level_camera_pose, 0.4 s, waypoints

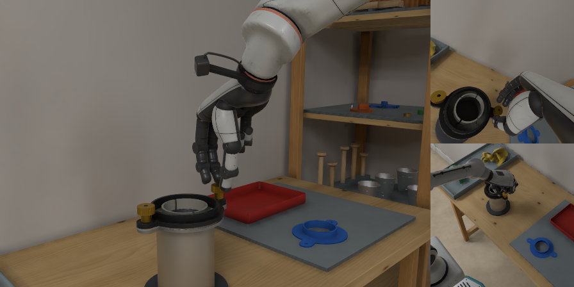R 6 203 762, -3 100 2, -43 -3 90, 34, tips 21 39 177, 33 94 178, 9 94 178, -14 57 94, -30 55 85. Base. Camera 404, 0 18 98, 100 0 0
R501551441497600502457497590034t500500500i500500500m500500500r500500500l500500500 B500500500

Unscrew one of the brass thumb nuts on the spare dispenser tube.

R501551441501600504518496598034l500500499
